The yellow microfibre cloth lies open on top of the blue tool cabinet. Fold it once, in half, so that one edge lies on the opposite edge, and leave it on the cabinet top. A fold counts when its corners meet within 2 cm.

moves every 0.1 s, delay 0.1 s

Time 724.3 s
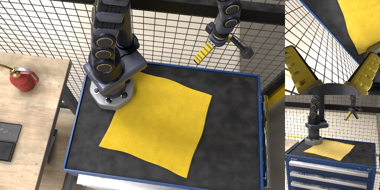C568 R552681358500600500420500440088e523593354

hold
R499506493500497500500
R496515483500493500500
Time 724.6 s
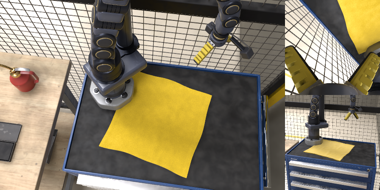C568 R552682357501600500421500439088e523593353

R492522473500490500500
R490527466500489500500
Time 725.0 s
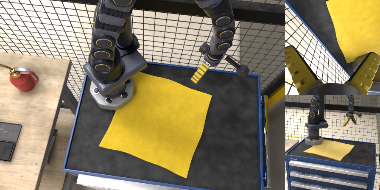C568 R549693343500600500431500427088e527600341

R489530461500489500500
R490530461500489500500
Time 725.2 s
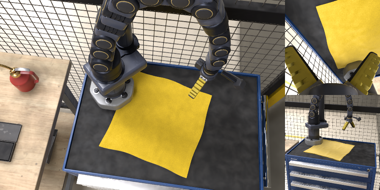C568 R546700334501600501438501422088e529605333

R490531462499489500500
R491531463499489499500
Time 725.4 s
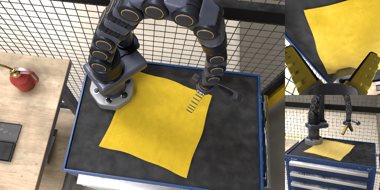C568 R545707326500600500445501417088e531610326

R491531466500489500500
R492530469500490500500
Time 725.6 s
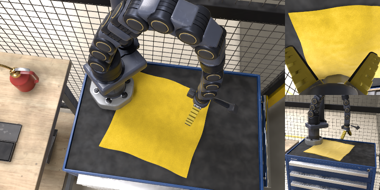C568 R543714318501600501452501412088e533616318

R492528473499490500500
R493523478499489500500
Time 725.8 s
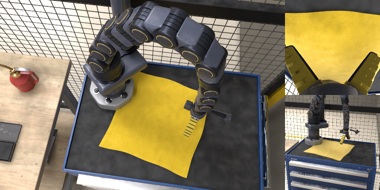C568 R541720312501600500459501409088e534622312

R495515487500492500500
R498506494
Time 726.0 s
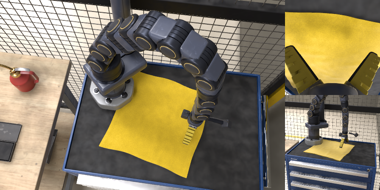C568 R540724309500600501465501406088e534626308

hold
hold
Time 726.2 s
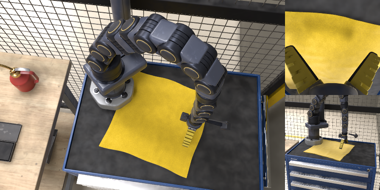C568 R540724308501600501465501406088e534626308

R501502501
R501515500
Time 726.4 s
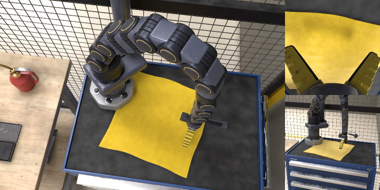C568 R540725308501600500465501406088e534627308

R500528499
R500528500
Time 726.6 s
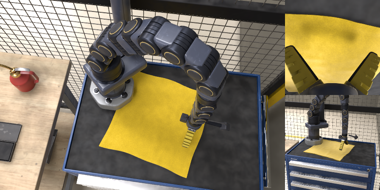C568 R540731308501600501465501406088e537632308

R501520500
R501513500
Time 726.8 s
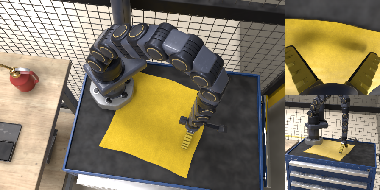C568 R540735308500600501465501406088e539637308

R501508500
R504505500500499500500
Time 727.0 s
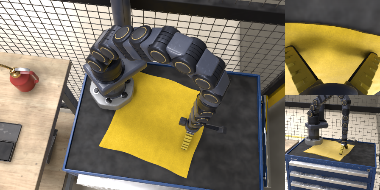C568 R540737308501600500465501406089e540639308

R509503501500498500500
R517502502500497500500
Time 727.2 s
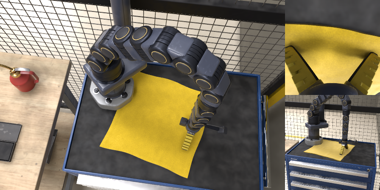C568 R542737308501600500466500406089e541639308

R525501502500496500500
R529502502500495500500
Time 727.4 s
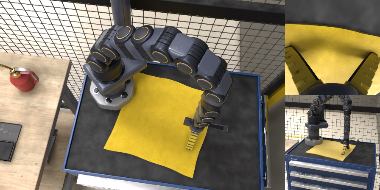C568 R547737308501600500469500405089e542639308

R530502503500495500500
R529502503500495500500
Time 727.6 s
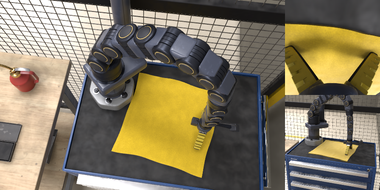C568 R554737309501600500473501404089e545639309

R528502502500495500500
R522502501500496500500
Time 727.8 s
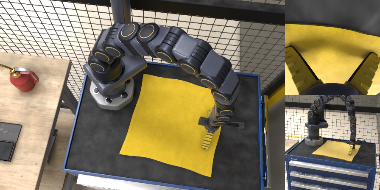C568 R560737310500600500476501403089e547640310

R517501500
R509496500500499500500
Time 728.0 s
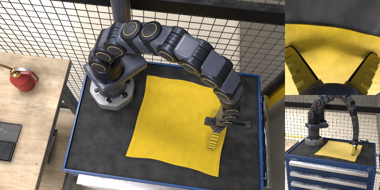C568 R563737310501600500478501403089e548641311

R503490500
R500481500
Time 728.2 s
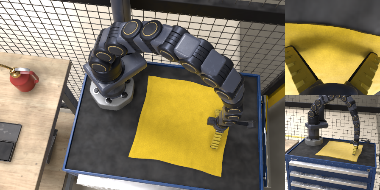C568 R564735310501600500478501402089e548639311

R499475499
R500482499
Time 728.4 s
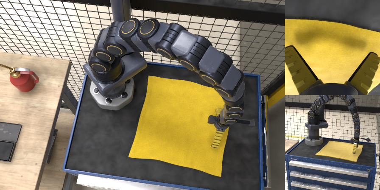C568 R564729309501600500478501402088e546634311

hold
hold
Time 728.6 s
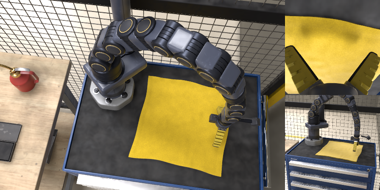C568 R564728309501600500478501402088e545633311

hold
R504494512500500500460
R509487524500500500460
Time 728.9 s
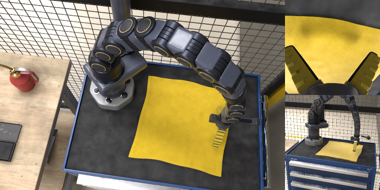C568 R564728310501600500478501402088e546632312

R513481530500500500460
R515478534500500500462
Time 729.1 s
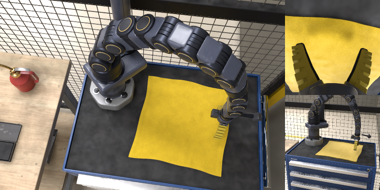C568 R566724316501600500478501402053e547629318

R516480536
R515484537
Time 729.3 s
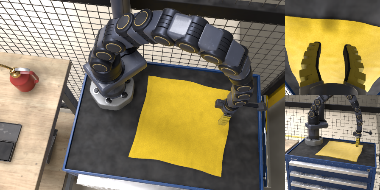C568 R570719324501600500478500402027e549625325

R514490536
R514496534
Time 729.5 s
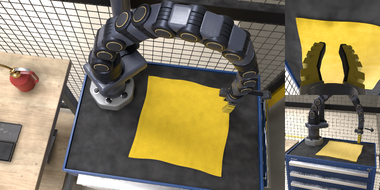C568 R573716332501600500478500402026e550624332

R513503529
R510507523
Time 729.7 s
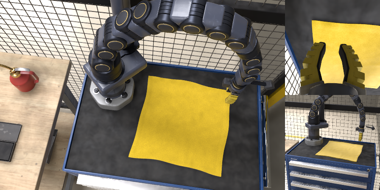C568 R576716339501600500478500402026e552624338

R504505512
R501502503500501500500
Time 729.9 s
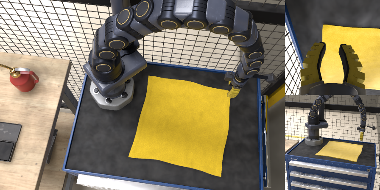C568 R577718344501600500478500402026e553626341

hold
R500500500
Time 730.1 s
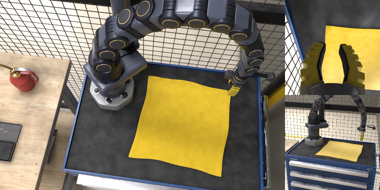C568 R578718344501600500477500403026e553626341

R499502500
R496513500
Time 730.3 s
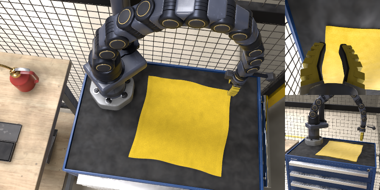C568 R577718344501600500477500403026e553626341

R492524501
R490530502500501500500
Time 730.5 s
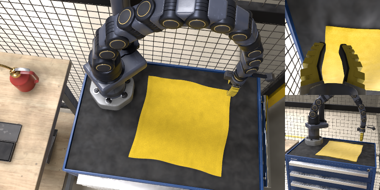C568 R576722344501600500477500403026e554630341

R491530501
R494523500
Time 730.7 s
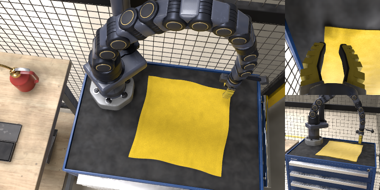C568 R574728344501600500476500403026e556635342

R497514500500500500490
R500506498
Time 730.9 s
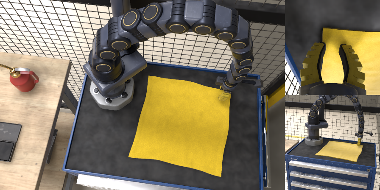C568 R573733344501600500476500403026e556637342

R500504496500500500490
R500503496500500500490
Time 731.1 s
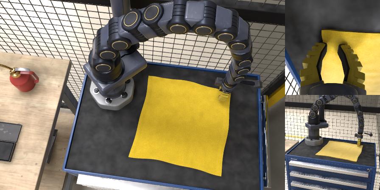C568 R573733344501600500476500403018e556638341

R499503495500500500490
R499503495500500500491
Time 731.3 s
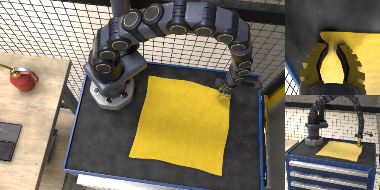C568 R573733343501600500476500403012e556638340

R499502495500500500494
R499502496500500500494
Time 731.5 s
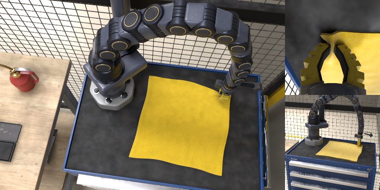C568 R573733342501600500476500403010e556638340

R500502498500500500494
hold
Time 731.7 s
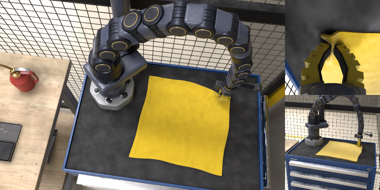C568 R573733341501600500476501403006e556638339

hold
hold
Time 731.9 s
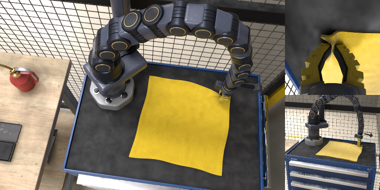C568 R573733341501600500476501403005e556638339

hold
R500502500500500500490
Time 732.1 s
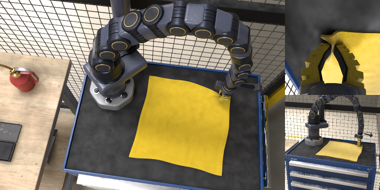C568 R573733341501600500476501403005e556638339

hold
hold
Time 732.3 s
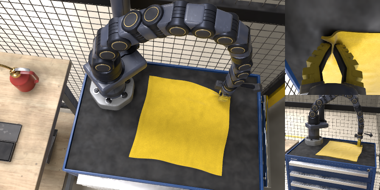C568 R573733341501600500476501403001e556637339

hold
R499494496
